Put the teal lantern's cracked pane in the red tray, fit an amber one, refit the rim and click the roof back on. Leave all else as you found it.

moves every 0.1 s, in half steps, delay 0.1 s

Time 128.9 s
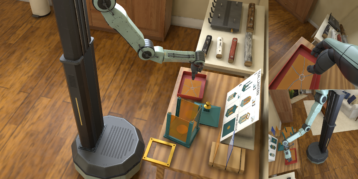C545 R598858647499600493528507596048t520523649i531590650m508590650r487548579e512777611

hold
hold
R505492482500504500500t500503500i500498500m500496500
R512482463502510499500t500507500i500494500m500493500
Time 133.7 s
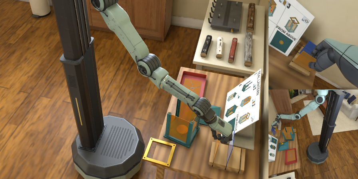C545 R609833494500600500596500471014t520539648i531571650m508572650r487548580e516759554

R500502500t500503500i500496500m500495500
R500502500t500503500i500495500m500495500
R500502500t500503500i500495500m500495500
Rt500503500i500495500m500496500
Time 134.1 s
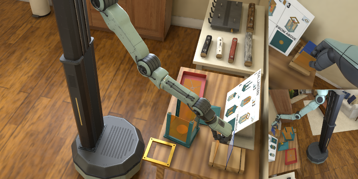C545 R609834494500600500596500471004t519542648i531565650m508565650r487548580e516759554

Rt500504501
Rt500503499m500498499
Rt501511496i498495498m499494497r500500497
Rt502519492i497491495m499490494r500500496
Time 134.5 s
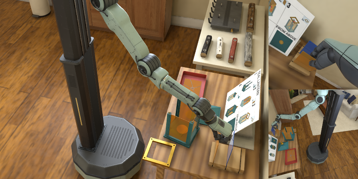C545 R609834494500600500596500471000t519544648i531562650m508563650r487548579e516759554

Rt503521492i497490495m499490494
R500494500t503521492i498489496m499489495r500500497
R500480500r500500497
R500466500r500500497
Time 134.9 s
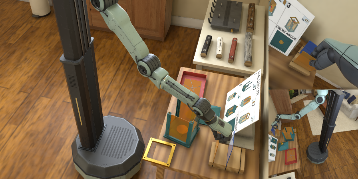C545 R609832494500600500596500471000t519545648i530561650m508562650r487549574e516759555

R500452500r500501497
R501446502r500501497
R500454500
R500468500t502521492r500501497
